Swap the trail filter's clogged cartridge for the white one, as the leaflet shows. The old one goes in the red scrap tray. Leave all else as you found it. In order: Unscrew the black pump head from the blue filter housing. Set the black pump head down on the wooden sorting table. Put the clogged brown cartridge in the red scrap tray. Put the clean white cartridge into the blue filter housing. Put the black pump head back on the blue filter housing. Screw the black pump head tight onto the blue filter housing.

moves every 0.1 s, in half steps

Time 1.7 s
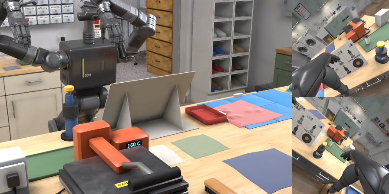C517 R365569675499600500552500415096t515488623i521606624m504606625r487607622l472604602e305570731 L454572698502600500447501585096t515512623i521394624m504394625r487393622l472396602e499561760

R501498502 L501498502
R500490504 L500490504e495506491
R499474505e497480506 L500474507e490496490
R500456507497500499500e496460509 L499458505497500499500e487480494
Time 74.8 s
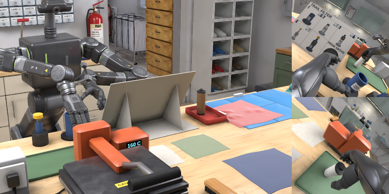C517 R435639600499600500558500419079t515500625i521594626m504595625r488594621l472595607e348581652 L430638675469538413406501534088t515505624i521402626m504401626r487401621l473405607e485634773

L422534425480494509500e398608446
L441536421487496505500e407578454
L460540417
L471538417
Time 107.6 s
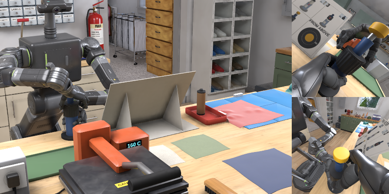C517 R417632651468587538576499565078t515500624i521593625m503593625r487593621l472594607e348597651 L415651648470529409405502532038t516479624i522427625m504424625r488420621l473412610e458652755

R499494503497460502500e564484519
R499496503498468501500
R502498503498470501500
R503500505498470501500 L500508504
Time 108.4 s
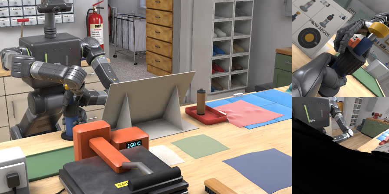C517 R417632652456587522545500589078t515500624i521593625m503593625r487593621l472594607e366590658 L415651648470529409405502532038t516479624i522427625m504424625r488420621l473412610e458651755

R498498501500498500500
hold
R501498502500500500500
hold
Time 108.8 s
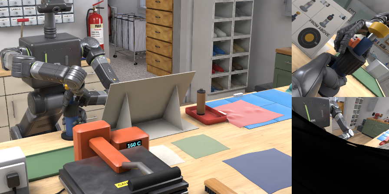C517 R416632651456587522545500590078t515500624i521593625m503593625r487593621l472594607e367590658 L415651648470529409405502532038t516479624i522427625m504424625r488420621l473412610e458651755

hold
R499498503t500506500i500495500m501495500r500494500l500495502 Lt500467489r500506499
R498498504500502500500t500511500i500489500m501489500r500488500l500490502
R498498504500506500500t500512500i500488500m500488500r500488500l500489502
R498498501500514500500t500506500i500494500m500493500r500495500l500496500
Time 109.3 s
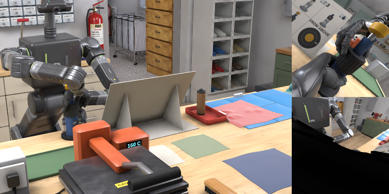C517 R416632651456587523546500589062t515508624i521585625m504585626r487583621l473585610e366590657 L415651648470529409405502532038t516479624i522427625m504424625r488420621l473412610e458651755

R497498499500550500500t500509500i500497500m500500499r500499500l500499500e430488471
R495500496498590501500t502525497i499489499m500496499
R490498494500616500500t503539492i499482498m500493499e319500454
R489498497499622498500t503538492i499481498m500491499e307504472
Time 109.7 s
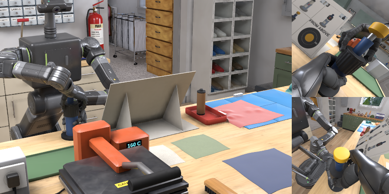C517 R416632651471587540583502556059t515511624i521584625m504585625r487582621l473584610e344588651 L415651648470529409405502532038t516478624i522427625m504424625r488420621l473412610e458652755

R491498500499624498500t504539490i499477496m500487498r500497500l500497500e319494493
R493498504499620498500i499475496r500496500l500496500e341476512
R496498505499604498500e378468521
R496498505501584497500i499476497
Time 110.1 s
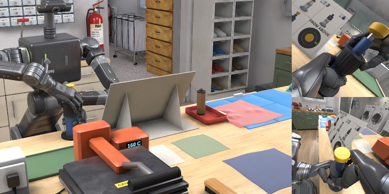C517 R416632651508587548598501481058t515512624i522584625m504585625r487579621l473580610e313585651 L415651648470529409405502532037t516478624i522427625m504424625r488420621l473412610e458652755

R498498504500574500500t503537491i499477497
R500498504500568500500t503535492i499479497m501488498e466448522
R500498504500560500500t503533493m501489498
R499498505500554500500t503531494i499481498e490460515
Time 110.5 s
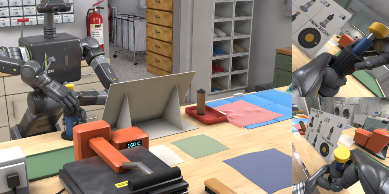C517 R416632651529587539579501439058t515511624i521584625m504584625r487578621l473580610e305576655 L415651648470529409405502532037t516478624i522427625m504424625r488420621l473412610e458652756

R500500504500554500500t503530494m501490499e492484507
R500500504500556500500t503529495i499482498e499506498
R500500507498568501500t503528495e514528488
R501500506498578501500e535532480
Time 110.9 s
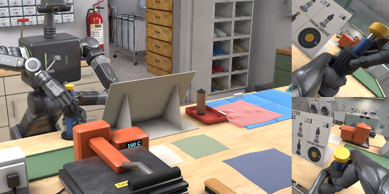C517 R416632651542587526551501414059t515511624i522585625m504585625r487578621l473580610e305576656 L415651648470529409405502532037t515478624i522427625m504424625r488420621l473412610e458651756

R501500506498588501500t503530494i499480498m500489498
R502500508500602500500t503532493i499479497m500488498
R504498507500614500500t503534492i499478497e651464490
R506498506498622501500e677464503
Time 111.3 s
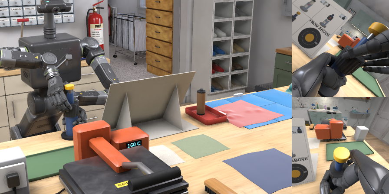C517 R416632651550587495487502401058t515511624i522584625m504584625r487578621l473580610e323574652 L415651648470529409405502532037t515478624i522427625m504424625r488420621l473412610e458652755

R506498506499610503500e661470516
R505498504498570504500i499480497e603486515
Rt505534493m501489498
hold
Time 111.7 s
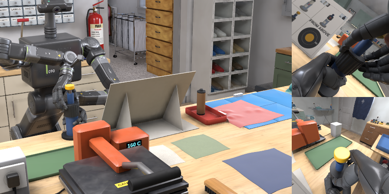C517 R416632651540587471441501419058t514511624i521584625m504584625r487578621l473580610e344571654 L415651648470529409405502532037t515478624i522428625m504424625r488420621l473412610e458652755

R499498498500502500500t505532493 Lt499468489m501511496
Rt504532494i499481498m501490499
hold
Rt504528495i499483498m500491499
Rt502513499i499492500m500496500
R501498497499500503500t500499500i501500500m500500499
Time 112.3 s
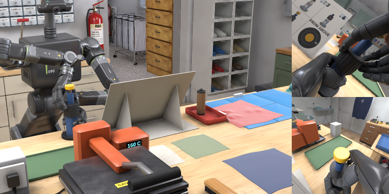C517 R416632651541587471441501419059t515510624i521584625m504584625r487578621l473580610e344571654 L415651648470529409405502532036t515478623i522428625m505424625r488420621l473412610e458652755

R499498498499498503500t500499500i500501500m500501500r500501500l500501500
R500498500501496502500t500499500i500502500m500502500r500502500l500502500
R499500498500464500500t500499500i500502500m500503500r500504500l500503500
R500500496500422500500t500498500i500504500m500504500r500505500l500505500e388510486
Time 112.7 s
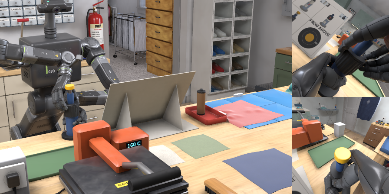C517 R416632651544587478454501411065t515507624i521587625m504587625r487581621l472582610e341571654 L415651648470529409405501532036t515478624i522428625m505425625r488420620l473412610e458652755

R496500493500390500500t500491500i500509500m500509500r500512500l500511498e340522490
R497496495500380500500t500492500i500507500m500507500r500511500l500511498e334532503
R498496497500390500500t500495500i500503500m500503500
R501496497499406498500e404518518 Lt501468490
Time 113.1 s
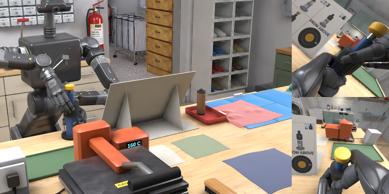C517 R416632651547587515527502404079t514500624i522593626m504594625r487592622l472594607e312576653 L415651648470530409405502531036t515477623i522428625m505424625r488420620l473412610e458651755

R502496496499418498500t501501500r500501500
R504494495499426498500
R504496495500434500500
R504496495499440498500
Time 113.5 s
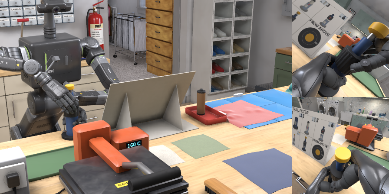C517 R416632651534587534569502427078t515500624i521593626m504593625r487593622l472594607e304577655 L415651648470530409405502532036t515478624i522428625m505425625r488420620l473412610e458652755

R504498495499442498500e506536490
R504496495499438498500e516560484 Le498502501
R505498497500428500500e535576477
R507496500500422500500e553580476
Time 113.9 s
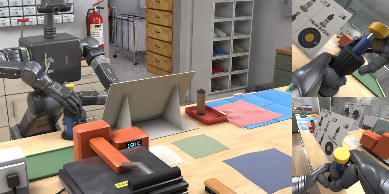C517 R416632651520587545590501457078t515500624i521593626m504593625r487593622l472594607e307587652 L415651648470530409405502532036t515477624i522428625m505424625r488420620l473412610e458651755

R508496502500410500500
R509498504500398500500
R510496506501384497500
R509498508502378499500
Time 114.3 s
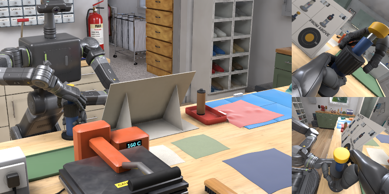C517 R417632651484587547595500533078t515500624i521593626m504593625r487593622l472594607e329597649 L415651648470530409405502532036t515478624i522428625m505425624r488420620l473412610e458652755

R508498509500392500500e662494518
R505496509500420500500e620484524
R501496506498446501500e584484521
R500498504498458501500
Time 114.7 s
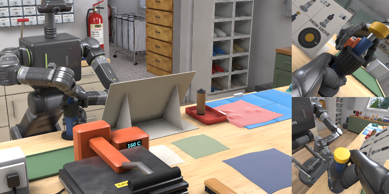C517 R416632652463587533566499575078t515500624i521593626m504593625r487593622l472594607e353595652 L415651648470529409405502532036t515478624i522428625m505425624r488420620l473412610e458652755

R502498503498460501500
R503498505498462501500e562484524
R503498505498466501500e552468526
R500496504498480501500
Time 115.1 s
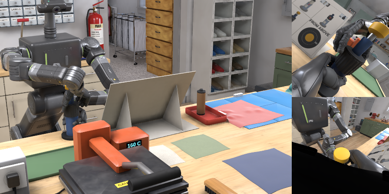C517 R417632652456587523546500589078t515500624i521593626m504593625r487593622l472594607e364592657 L415651648470529409405502532036t515478624i522428625m505425624r488420620l473412610e458651755

R499498503498492501500
hold
hold
Rt500501500m500499500r500499500
R501498502500502500500t500507500i500494500m500493500r500493500l500495502
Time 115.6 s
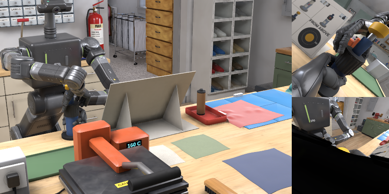C517 R416632652455587522545500589077t515501624i521593626m504593625r487593622l472594607e366591657 L415651648470530409405502532036t515478624i522428625m505425624r488420620l473412610e458652755

R501498502500506500500t500512500i500489500m500488500r500488500l500490502
R500498500500514500500t500512500i500489500m500488500r500488500l500490501
R497500499498550501500t500501500i500499500m501500500r500496500l500495500e426496471
R494500497497590499500t500510500i499498500m500500499
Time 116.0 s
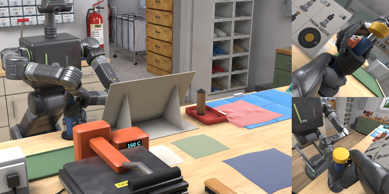C517 R417632652461587530563502578063t515507624i522585626m504585626r487581622l472584609e361591655 L415651648470529409405501532036t515478624i522428625m505425624r488420620l473412610e458652755

R490498494499616498500t501526497i499491499m500496499e320490455
R489494497501622497500t503539492i499482498m500490498e313486475
R491496500502624499500i499481498e321480496
R492496502499620498500t504538491i499476497m501485498r500497500l500497500e339474513
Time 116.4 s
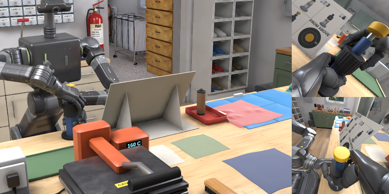C517 R416633651495587549600502508059t514512624i521585625m504585625r487582622l472584609e326588649 L415651648470530409405502532036t515477624i522428625m505425624r488420620l473412610e458652755

R495496503499606498500r500495500l500496500e378466521
R496496505501590497500l500496500
R499496505501580497500e441444527
R499496505501568497500
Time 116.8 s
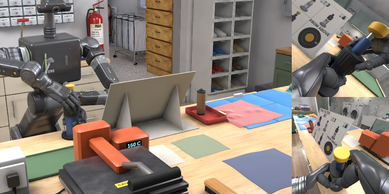C517 R416633651524587542586501449058t515511625i521584626m504584625r487578622l472580609e307580654 L415651648470530409405502532035t515477624i522428625m505425624r488420620l473412610e458651756

R499496505500560500500t503536491i499479497m500487498
R499496505500554500500t503535492i499480497m500488498e493456516
R500496507500550500500t502533493e497484506
R500496507500554500500e500514496
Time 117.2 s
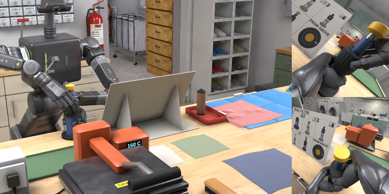C517 R416632652536587533566501425058t515512625i521585625m503585625r487578622l472580609e305571657 L415651648470530409405502532035t515477624i522428625m505425624r488420620l473412610e458652755

R500498507500566500500t503531493i500480498r501496499e513534486
R500498507500578500500e534540478 Lt502469490m499511497r499506500
R500498507500590500500
R502496508498604501500
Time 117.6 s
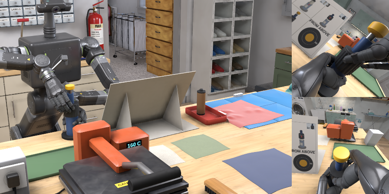C517 R416633652549587508514501401058t515511624i522584626m504584625r488577621l472580609e311577653 L415651648470530409405502532035t515477623i521429625m504425624r488420621l473412610e458651756

R505496509498616501500e654472488
R505496509498622501500t503532493i499481498r500498500e676466506
R505496509498606501500e653468518
R503496505498564501500i499482498m501489498r500500501
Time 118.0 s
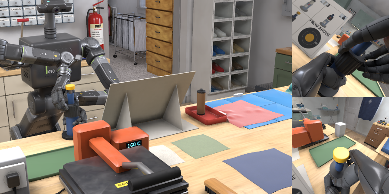C517 R416632652542587473445501417058t514510624i521584626m503584625r487577621l472580609e340571654 L415651648470529409405502532034t515476623i521429625m504426624r487421621l473412610e458652755

R501496502
R497496499499506503500 Li499516496r500507499
hold
R498498501500500500500i499483498r500501500
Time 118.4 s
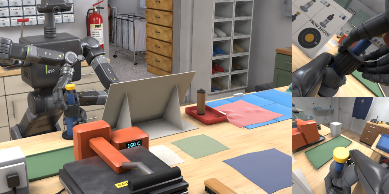C517 R416632652541587471441501419059t514510624i521584626m504584625r487577622l472580609e345570655 L415651648470530409405502531032t515475623i521430624m504426624r487421621l473412610e458651755

hold
Rt504533494
Rr500498499
Rt504531494m501490498r500497499
Rt502515499i500492500m500495500r500499500
R499496498499500503500t499500500i500501500m500500501r500501501
R498496497t500499500m500501500r500502501l500501500
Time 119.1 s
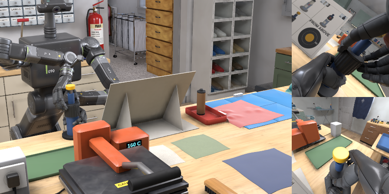C517 R416632652541586471441501419060t514509624i521584626m504584626r487577622l472580609e345570655 L415651648470530409405502531032t515475623i521430624m504426624r487421621l473412610e458651755

R499496498499498503500t500499500i500502500m500502500r500503500l500502500
R498498497501468502500t501500500i500503500m500503500r500504500l500503500
R497498495501426502500t501499500i500504500m500504500r500504500l500504500e396506488
R494500494501392502500t501492500i500509500m500509500r500513500l501510499
